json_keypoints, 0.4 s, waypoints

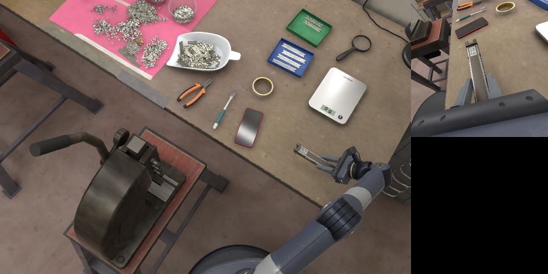R 451 -359 816, 52 57 -64, 73 -69 -2, 32. Camera 39 167 2306, 37 -7 -93, -19 -98 0
{"arm": {"points": [388.5, -427.4, 892.4, 432.2, -341.6, 816.2, 469.9, -377.2, 815.3]}}

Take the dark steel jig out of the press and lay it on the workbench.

{"arm": {"points": [386.4, -458.7, 854.9, 440.4, -386.5, 775.1, 454.8, -400.4, 774.9]}}
